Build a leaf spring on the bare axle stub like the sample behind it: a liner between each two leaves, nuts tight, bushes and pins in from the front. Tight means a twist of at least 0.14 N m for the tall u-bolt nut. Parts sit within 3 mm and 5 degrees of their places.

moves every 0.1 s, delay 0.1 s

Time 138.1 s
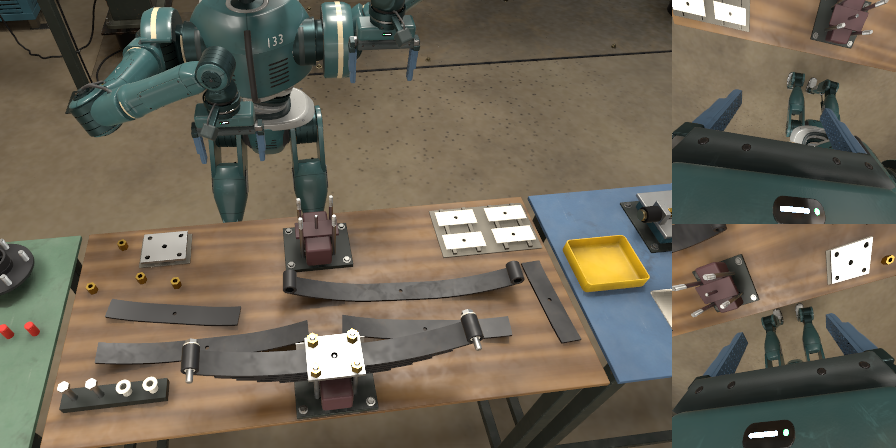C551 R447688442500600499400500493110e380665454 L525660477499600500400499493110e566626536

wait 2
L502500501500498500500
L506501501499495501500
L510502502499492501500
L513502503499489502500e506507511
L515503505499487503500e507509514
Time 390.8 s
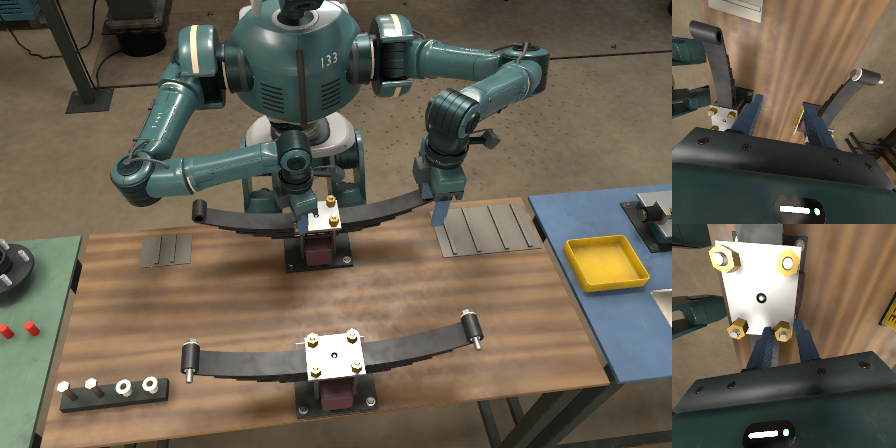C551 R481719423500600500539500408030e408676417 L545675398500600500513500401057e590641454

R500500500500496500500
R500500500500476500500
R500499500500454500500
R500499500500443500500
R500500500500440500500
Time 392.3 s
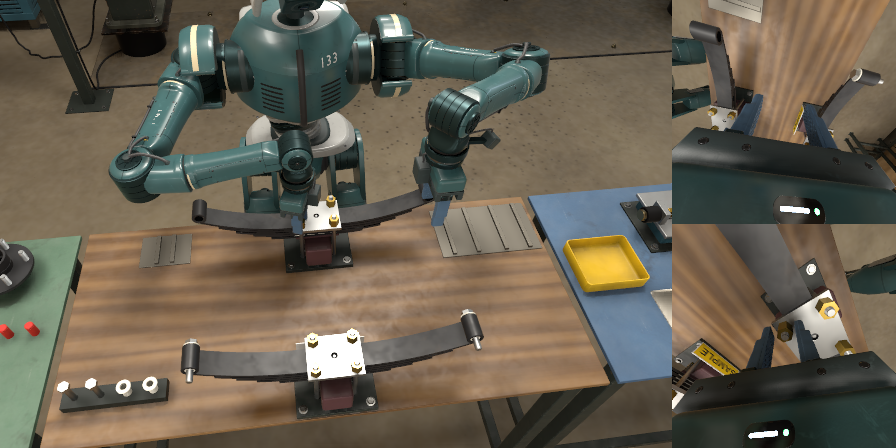C551 R481719423500600500512500599030e408673416 L545675398500600500513500401057e590641454

R500500500500440499500
R500500500500440499500e499494500
R500500500500440500500
R500500500500440500500
R500500500500440500500
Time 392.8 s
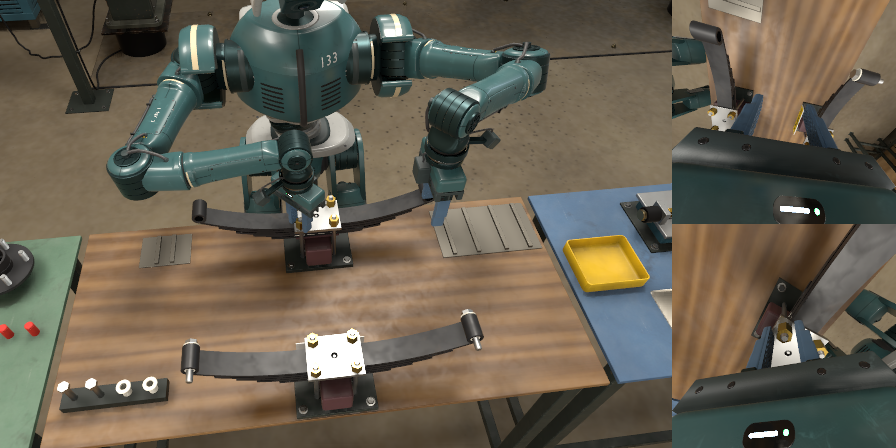C551 R481719423500600500417500556030e407671416 L545675398500600500513500401057e590641454

R500500500500440500500
R500500500500440500500
R500500500500440500500
R500500500500440500500
R500500500500444500470
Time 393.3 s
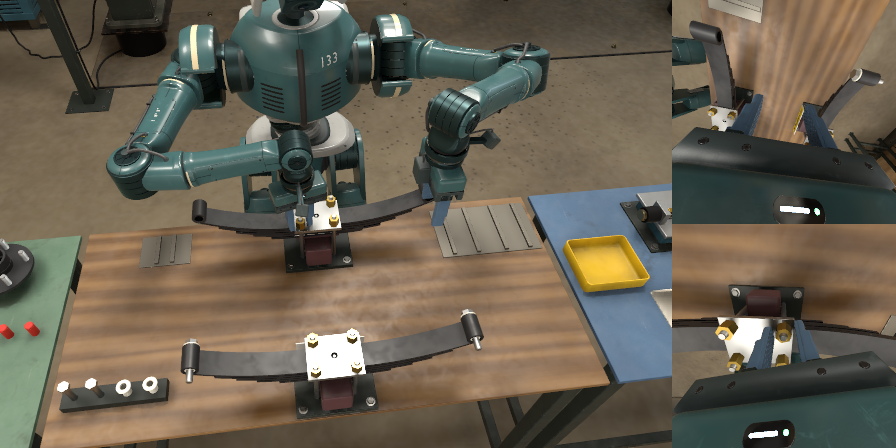C551 R481719423500600500412500453030e407670416 L545676398500600500513500401057e590641454

R500500500500464500500
R500500500500486500500
hold
R499500499500500500500
hold
hold
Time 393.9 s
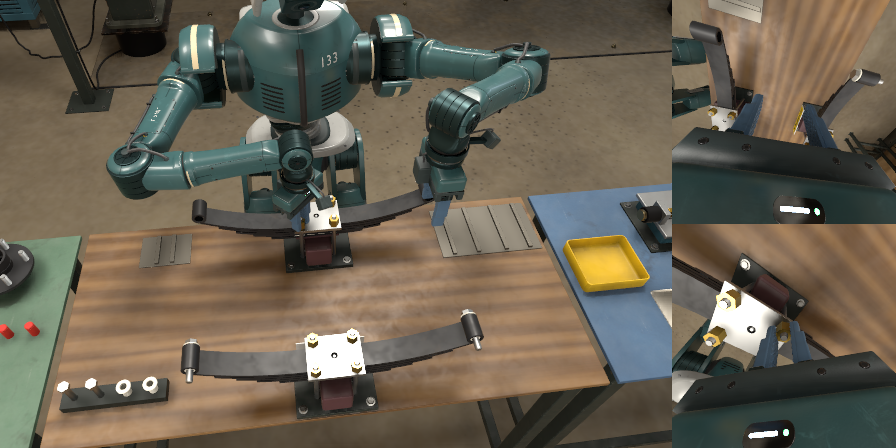C551 R482719423500600500440500420018e407670416 L545675398500600500513500401057e590641454

R499500499500523500500
R499500499500546500500
R499500499500557500500
R499500499500557500500
R499500499500557500500
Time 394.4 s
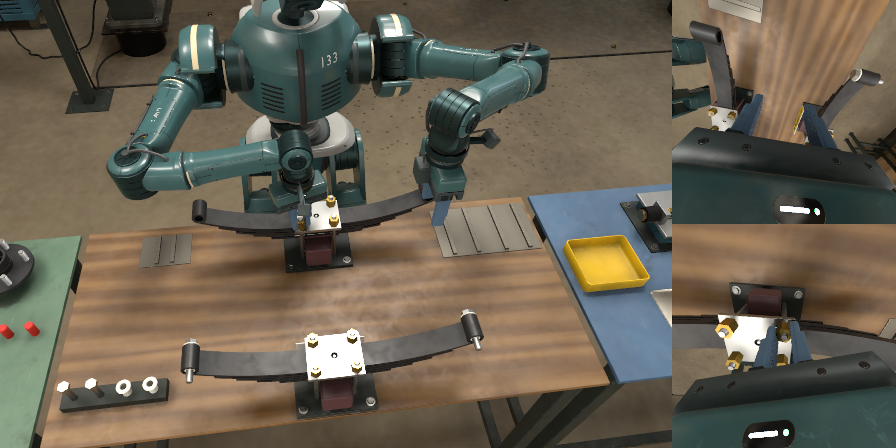C551 R481719423500600500405500469018e407670416 L545675398500600500513500401057e590641454

R499500499500558500500
R499499499500558500500
R499499499500558500500
R499499499500557500500
R500499499500557500500
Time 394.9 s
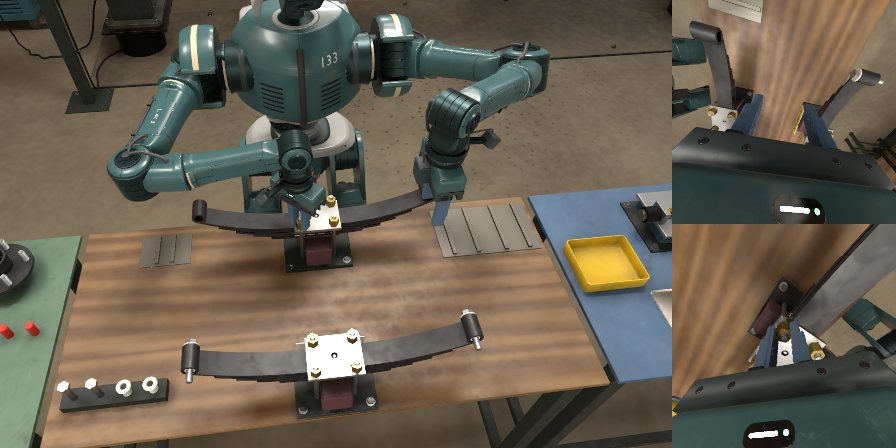C551 R481719423500600500424500565018e407672416 L545675398500600500513500401057e590641454

R500499499500557500500
R500499499501558500500e500498500
R500499499501558500500
R500499499500558500500
R500499499500557500500
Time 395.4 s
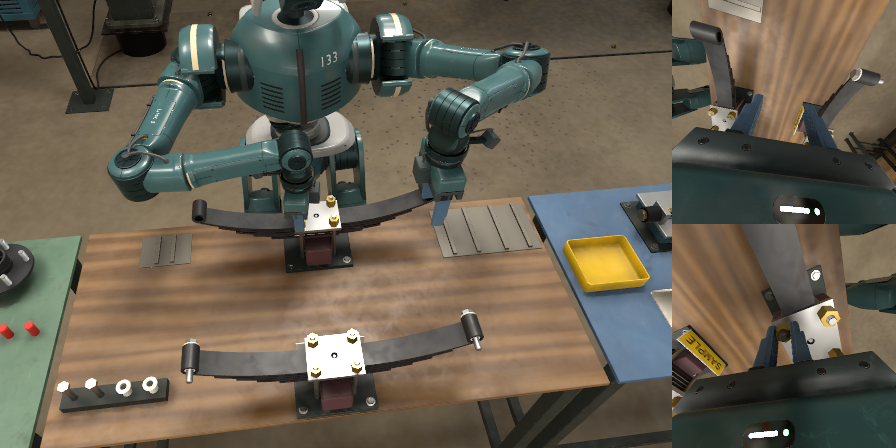C551 R481719423500600500515500599018e407672416 L545675398500600500513500401057e590640454

R500499499500557500500
R500499499500558500500
R500499499500558500500
R499499499500557500500
R499499499501554500500
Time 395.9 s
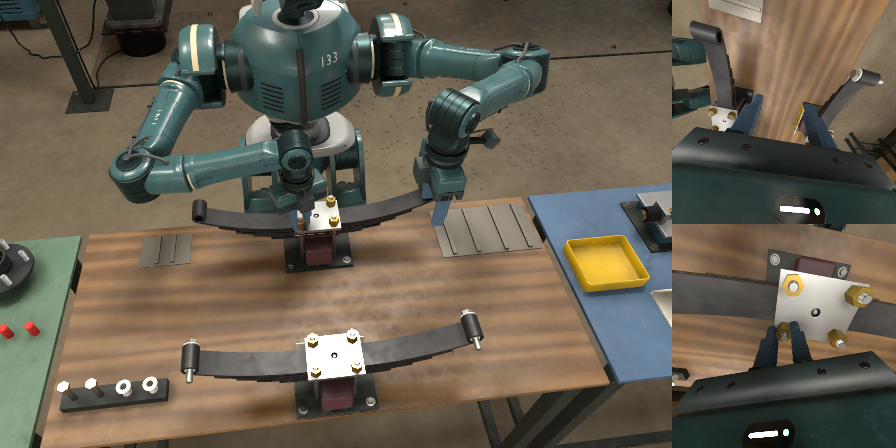C551 R481719424500600500592500539018e407673416 L545675398500600500513500401057e590641454

R499499499501535500500
R499499498500515500500
hold
hold
R499499498500511500500
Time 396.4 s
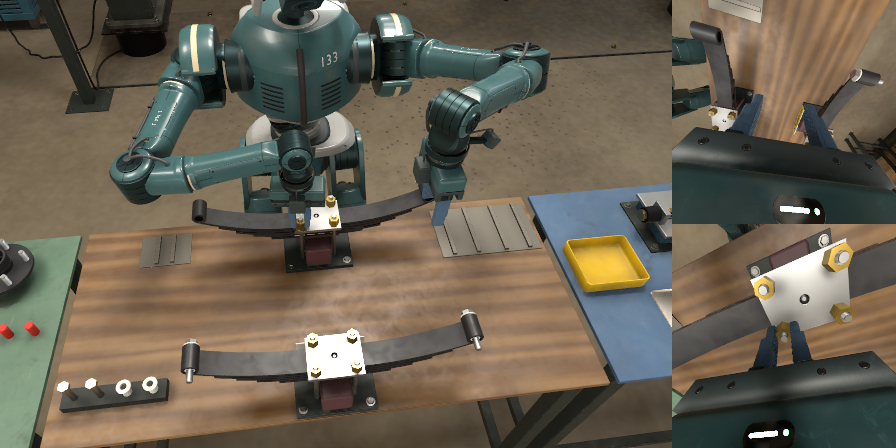C551 R481719424500600500600500499018e408674416 L545675398500600500513500401057e590640454

R499499498500522500500
R499499498500527500500
R499499498500526500500
R499499499500518500500
hold
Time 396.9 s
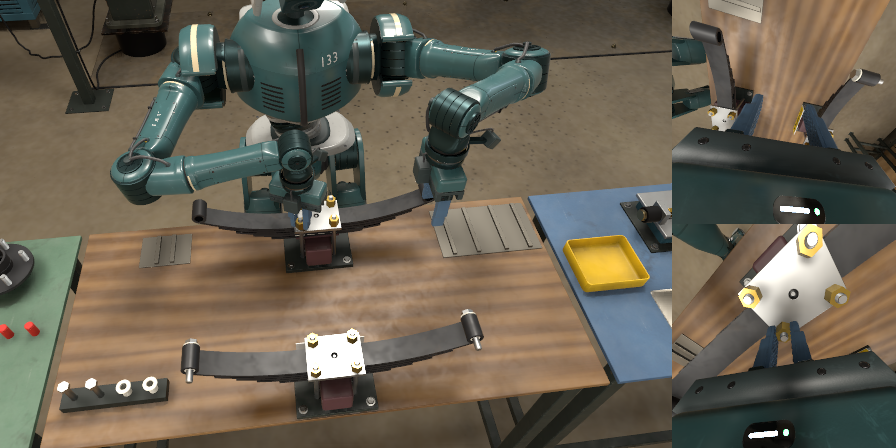C551 R481719424500600500594500465018e408674416 L545675398500600500513500401057e590640454

hold
hold
R499499498500512500500
R499499498500522500500
R499499498500527500500
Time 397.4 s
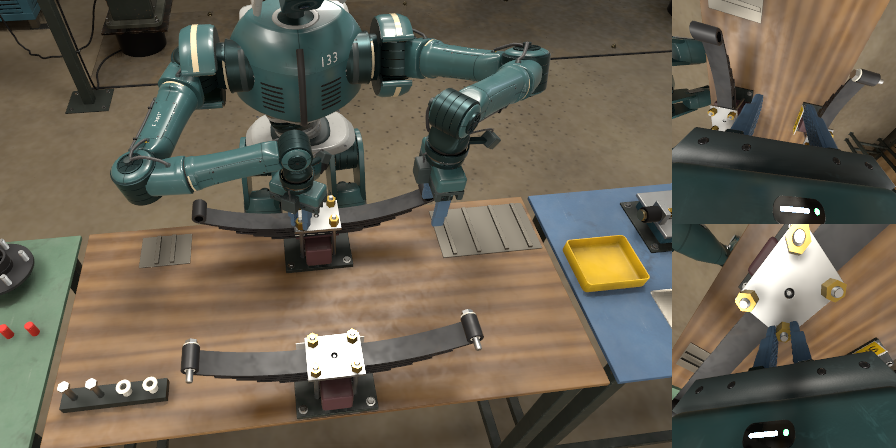C551 R482719424500600500589500454018e408675417 L545675398500600500513500401057e590640454

R499499499500525500500
R499499499500517500500
hold
hold
R499499499500503500515
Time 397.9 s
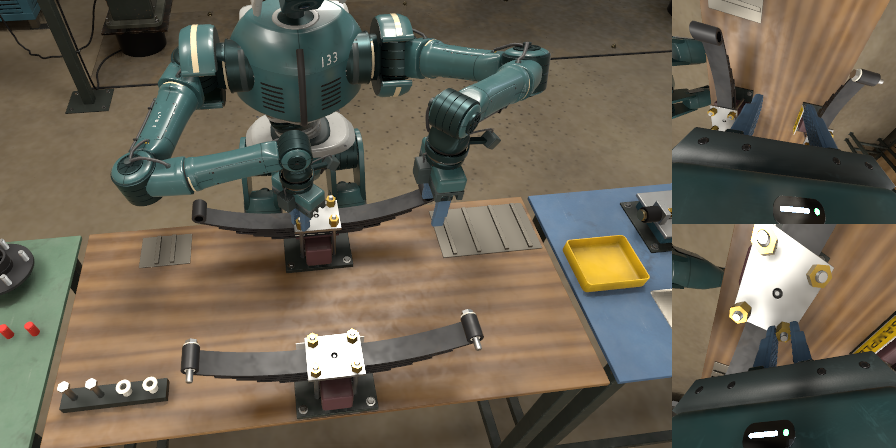C551 R482719423500600500574500433018e408675417 L545676398500600500513500401057e590640454

R499499499500503500512
hold
hold
R500498500
R500489500
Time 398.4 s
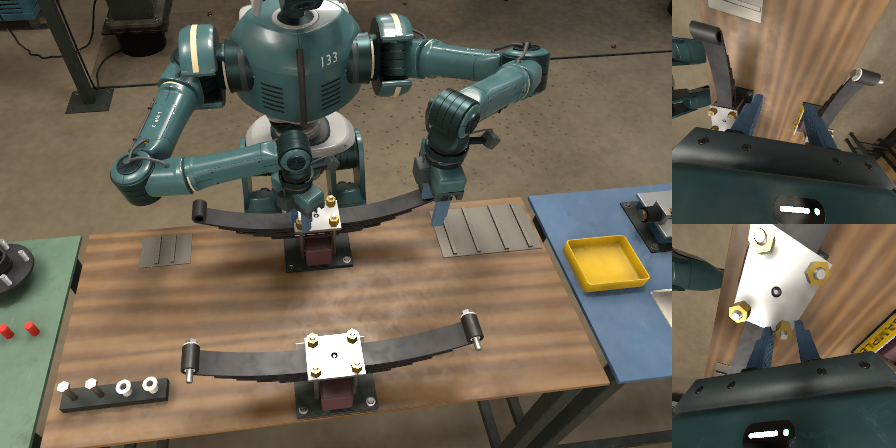C551 R481719423500600500572500431030e407675417 L545676398500600500513500401057e590640454

R500481503500498500500e502481498
R498481516500485501500e502475498
R496487529500471501500e501481498
R496499533500466500500
R496511530500469500500
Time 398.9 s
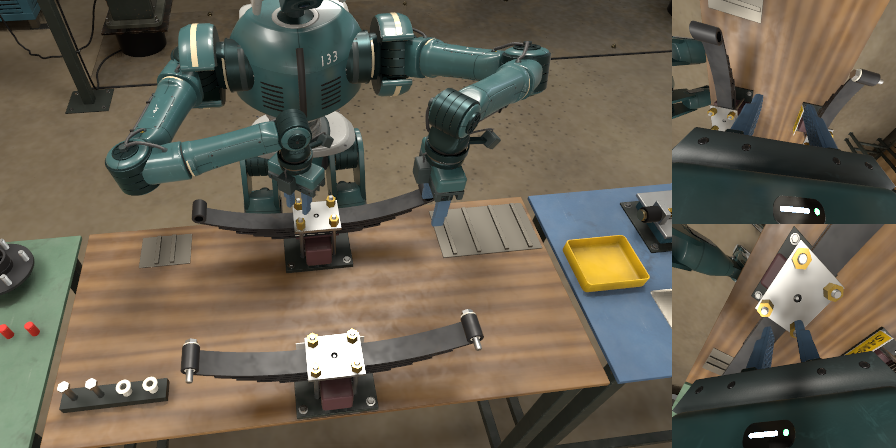C551 R480712431500600500588500453030e408667416 L545676398500600500513500401057e591640454

R498517518500481500500
R499519507
R500512500501499500500
R500505499501500500470
hold
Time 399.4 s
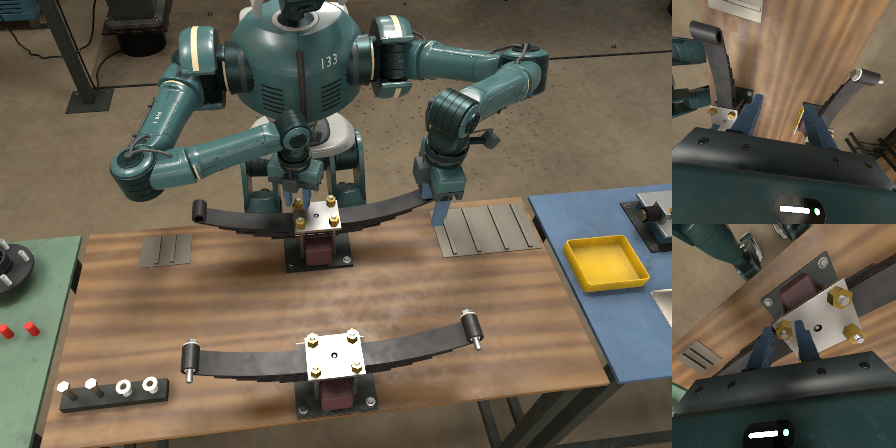C551 R479719437500600500597500475030e409671416 L545675398500600500513500401057e590641454

hold
hold
R499499501500501500500
R499499500500504500500
R499499500500507500500
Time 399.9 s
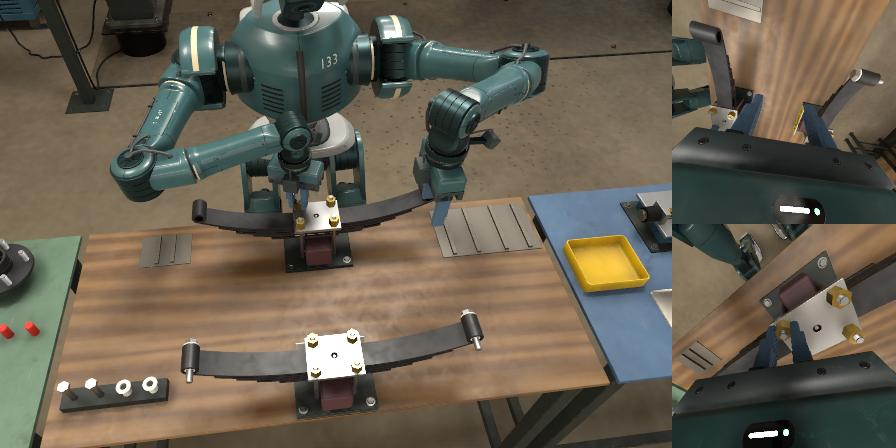C551 R480719437500600500597500474018e409671416 L545676398500600500513500401057e590641454

R500499500500506500500
hold
hold
hold
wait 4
R500499501500507500500
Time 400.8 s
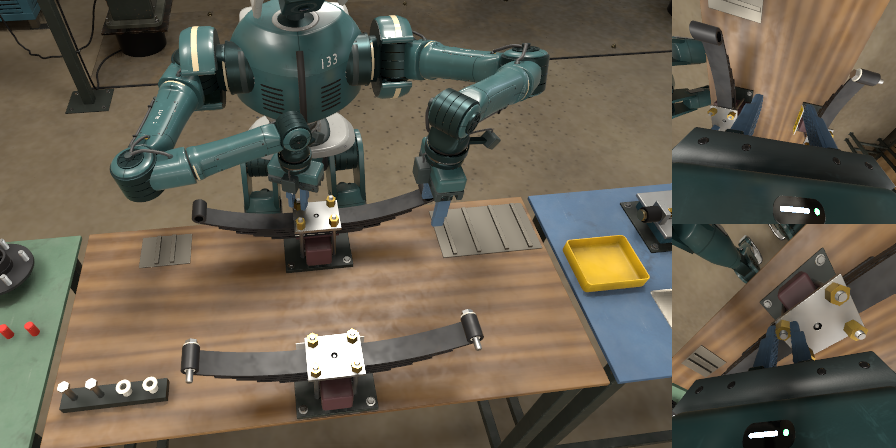C551 R480719437500600500595500469018e409672416 L545675398500600500513500401057e590641454

R500498501500512500500
R500498501500509500500
R500498501500504500500
hold
hold
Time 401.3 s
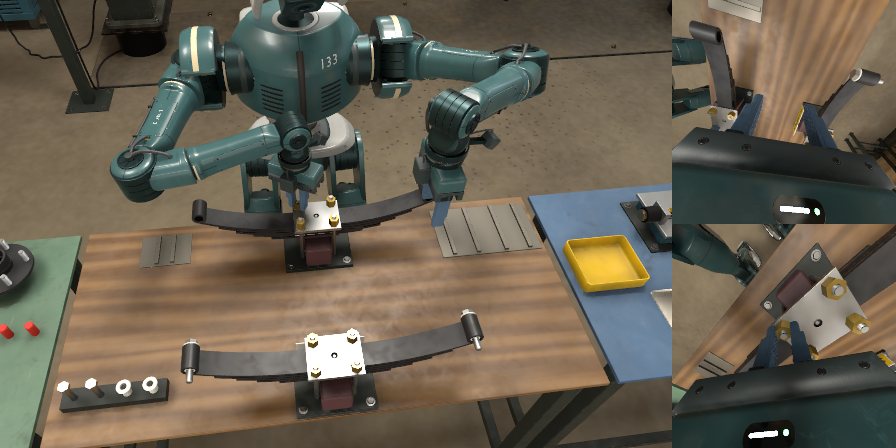C551 R480719437500600500591500459018e409672416 L545676398500600500513500401057e590641454

R500498501500501500515
R500498501500501500512
hold
hold
R500494499500499500500
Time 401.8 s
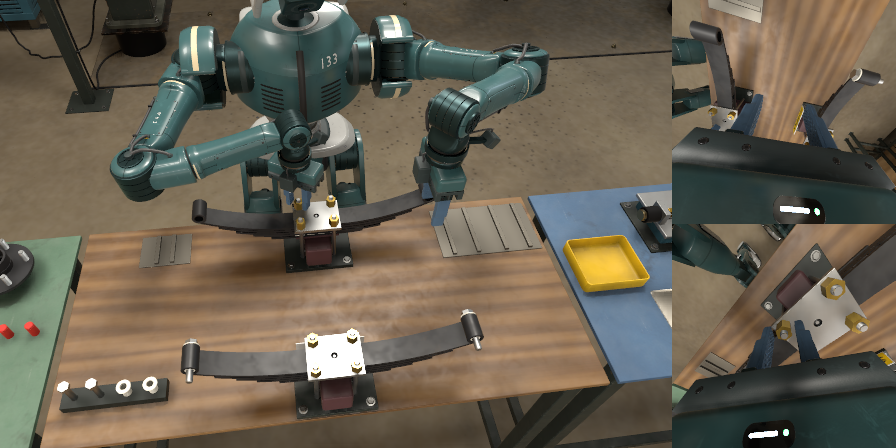C551 R480718438500600500591500458030e409671416 L545675398500600500513500401057e590641454

R500483499500498500500
R508478495500488500500
R520483488500471500500
R530491483500458500500
R533497481500453500500
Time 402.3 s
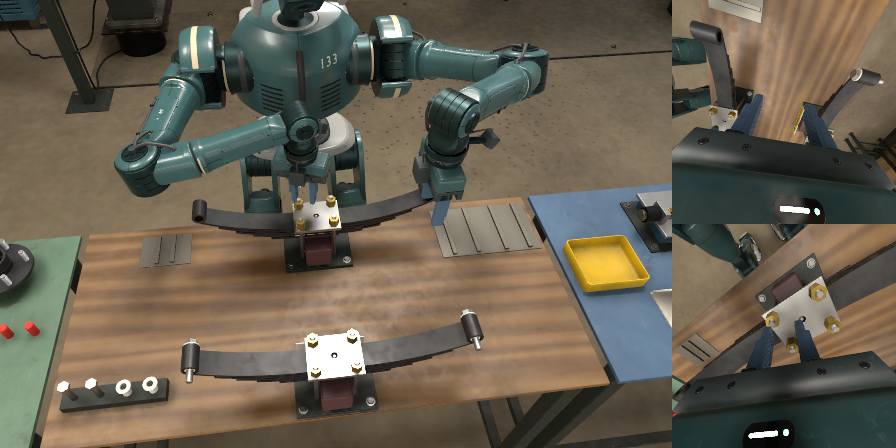C551 R485711434500600500599500485030e412667415 L545675398500600500513500401057e590641454

R533503481500453500500
R531509481500455499500
R523515486500466499500
R510521493499483499500
R502519499
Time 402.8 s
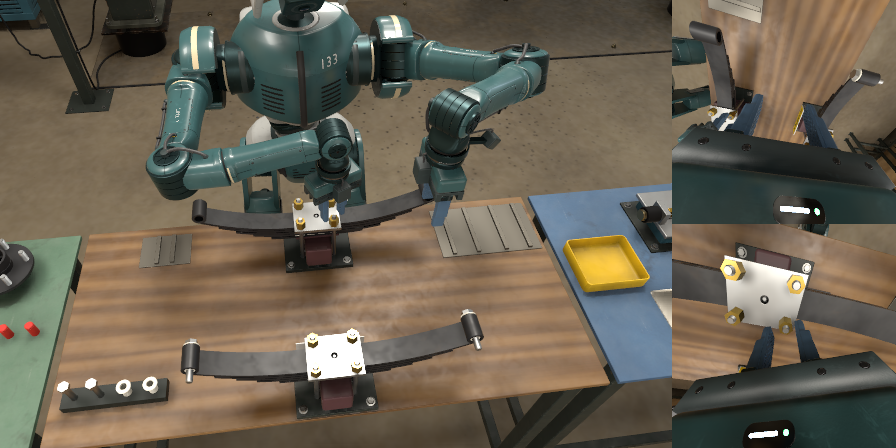C551 R500715425499600500584500554030e426668414 L545676398500600500513500401057e590641454

hold
R500502500500500500470
hold
hold
hold
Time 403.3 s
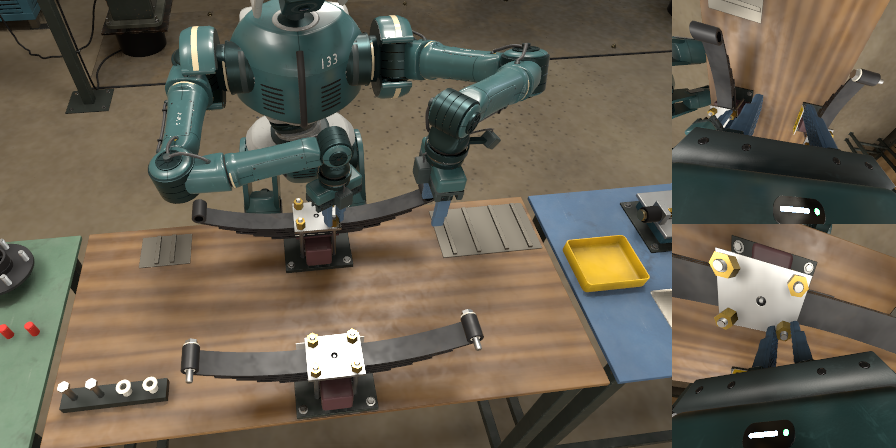C551 R500719425500600500583500556019e426671414 L545675398500600500513500401057e590641454

hold
hold
R499500499500502500500
R499500499500505500500
R499500499500506500500
hold
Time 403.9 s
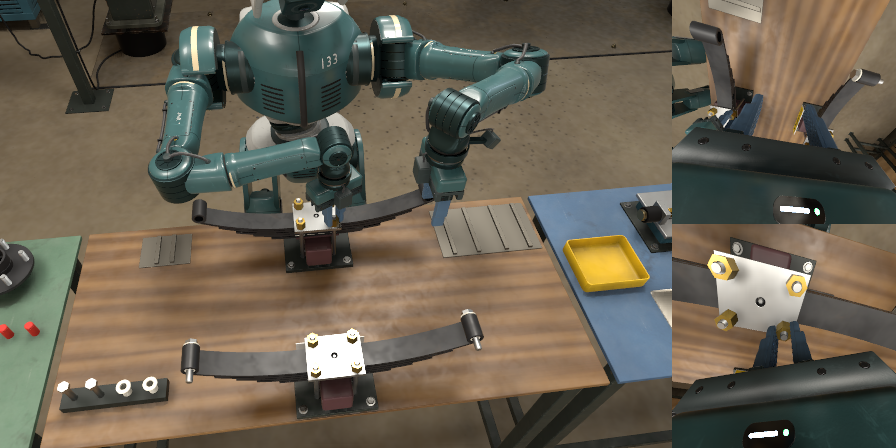C551 R500719426500600500585500553018e426671414 L545675398500600500513500401057e590641454

hold
hold
R500500499500513500500
R500500499500523500500
R499500499500519500500
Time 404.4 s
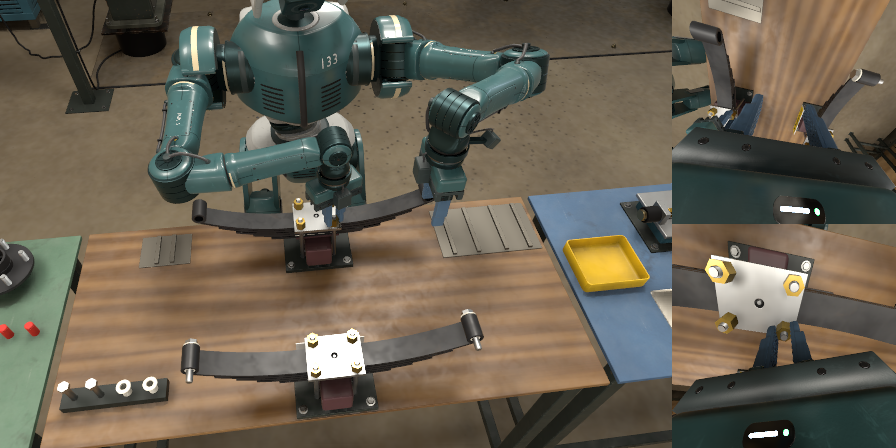C551 R500719426500600500589500546018e426671414 L545675398500600500513500401057e590641454

hold
hold
hold
R499500499500502500514 L505503501495491500503
R499498499500502500511 L511506502489479500495
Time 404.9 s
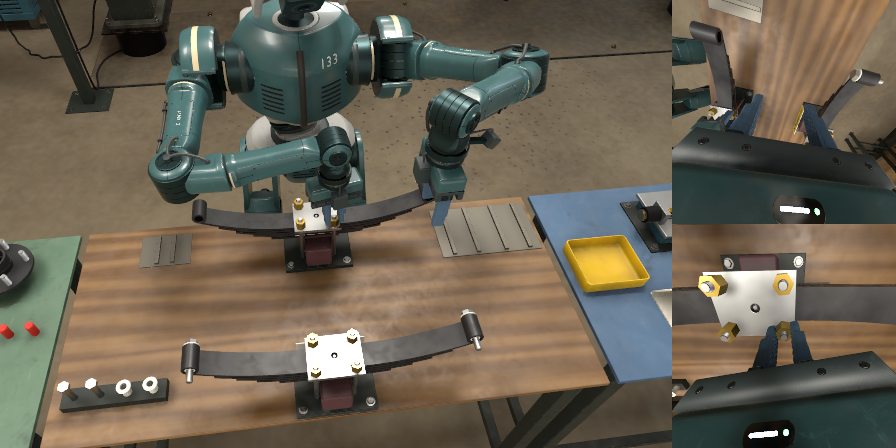C551 R500719426500600500595500532019e426671414 L545675398500600500513500401057e590641454

R499488499499502500500 L516509504484469501500
R497477498497502500506 L519511504480463504489e527507532
R483475489493502499500 L519514504478460508500e527510535
R468480480489503498500 L516516503477459511497
R457487474486504498500 L511520501478460514500
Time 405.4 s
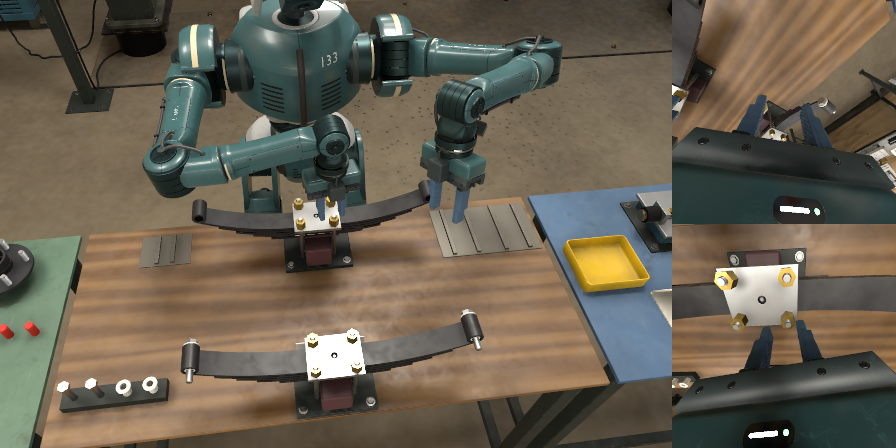C551 R497711423501600495596501529034e423666414 L554681399503596471564476427048e602645468

R454490472486504498505 L507521499477461517500
R454492471486503498500 L505522498477464520500
R454492471486503498503 L503521498478468521500
R453492472486504498500 L501517498482475519500
R453491472486504497503 L500513499487482514500
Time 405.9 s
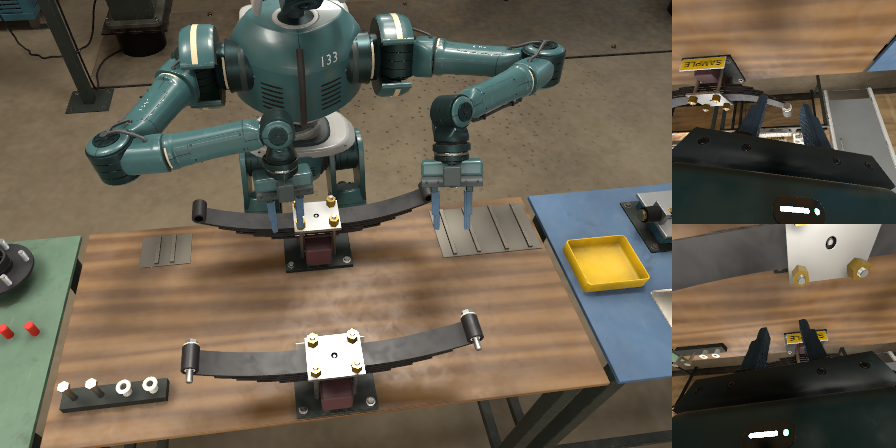C551 R473705409504595470597503523042e397662419 L558692399507578438599486494045e611656482

R454491472486504497500 L500507499493490508500
R454491472486503497500
R454491472486503497500
R453490472486503497500
R455490473486503496500
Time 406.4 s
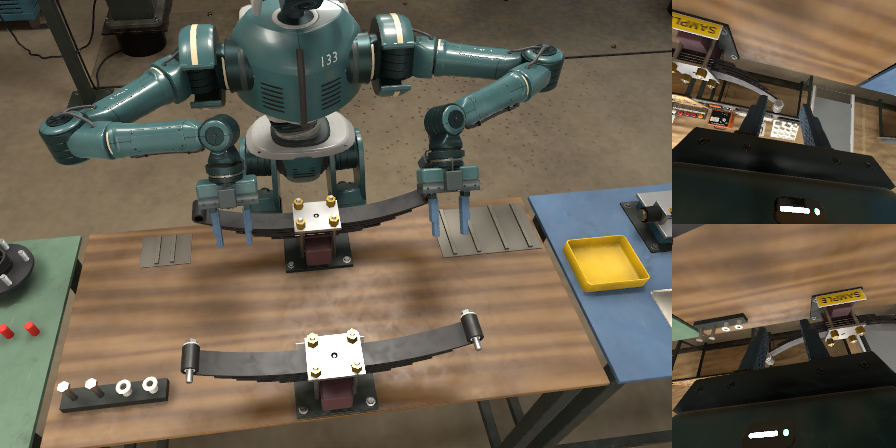C551 R449701395507584447599502516045e372664434 L558695398508571430599500512045e612659484

R457491474487503496500
R465493479490502497500
R475494485493502498500
R487497493496501499500
hold
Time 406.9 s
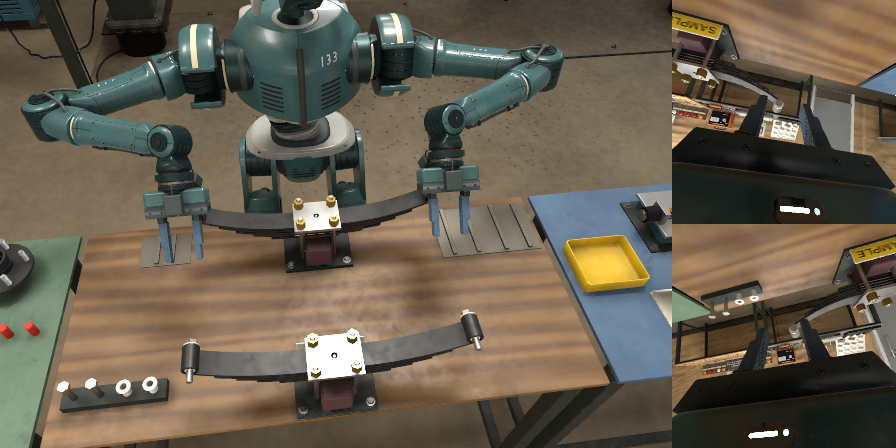C551 R429696383508572431599499511045e357666452 L558695398508571430599500512045e612659484

R500500500
hold
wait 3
R501501500
hold
hold
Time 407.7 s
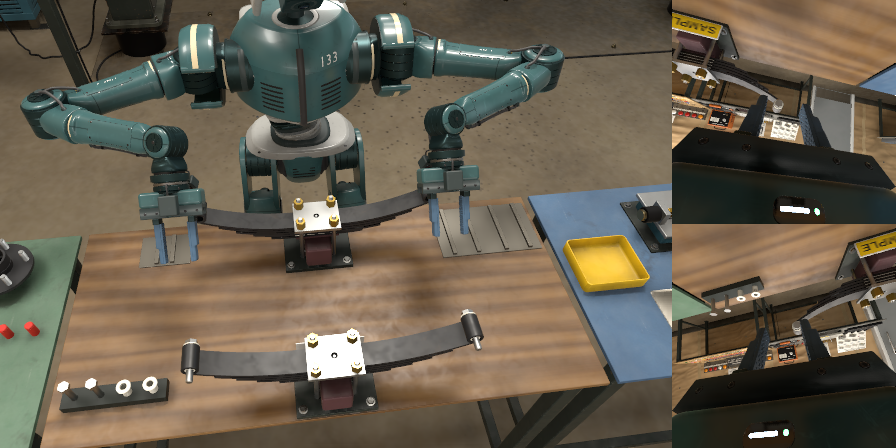C551 R428696383508571430599499511045e356666453 L558695398508571430599500512045e612659484

hold
R500498500e501494501 L500497500e500494501
R500491500e500488500 L500491500e500488501
R499482500e500483500 L500483500e501485501
R499478500e500480499 L500478501e500481500
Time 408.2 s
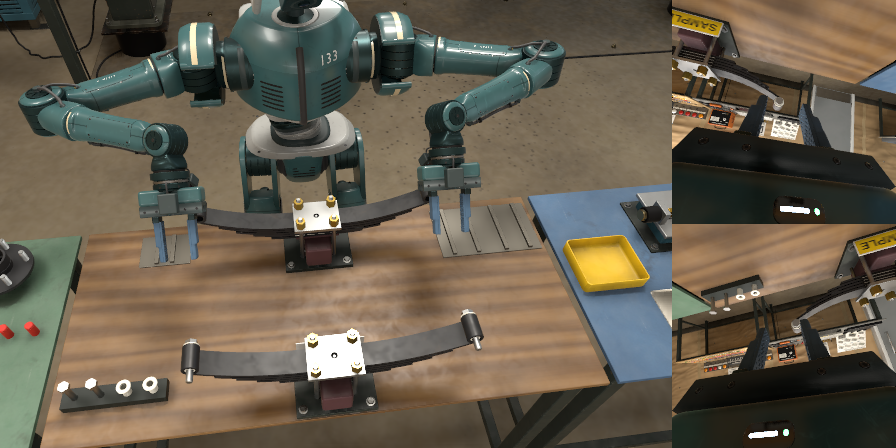C551 R428694383508571430599499511045e356664453 L558693398508571430599500512045e612656484

R500478500e500479499 L500478500e501478500
R500484500e500481499 L500484500e500480500
R500493500e500488500 L500493500
Re500496500
hold
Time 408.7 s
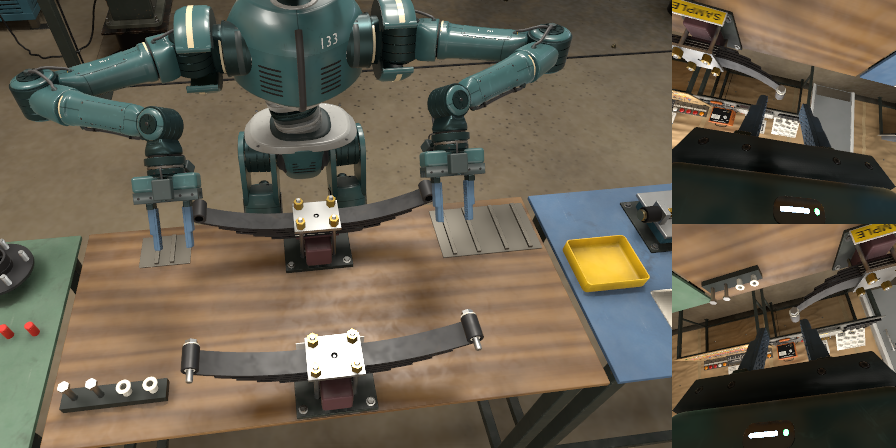C551 R428686383508571430599499511045e356654453 L558685398508571430599500512045e612647484

hold
R500499500
hold
B500497500
B500492500
B501486500
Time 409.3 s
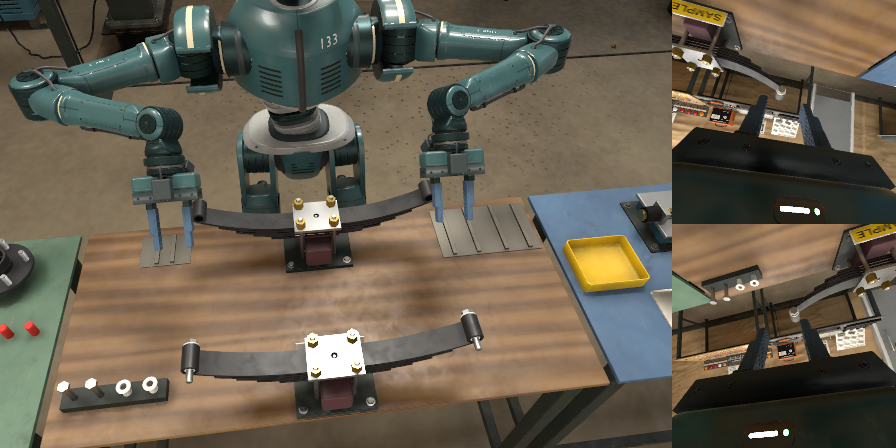C551 R428686383508571430599499511045e356654453 L558685398508571430599500512045e611647484

B501480500
B501475501
B501471501
B502468501
B502465500
